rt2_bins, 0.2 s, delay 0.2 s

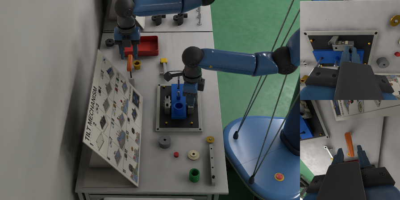R 685 -226 169, 0 0 -100, 90 -43 0, 40. L 537 21 76, 0 0 -100, 60 80 0, 9. Base. Camera 1071 986 1286, -24 -63 -74, -92 40 -4

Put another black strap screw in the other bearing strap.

0 128 128 128 128 128 128 146 128 128 128 128 128 128 255 128 128 128
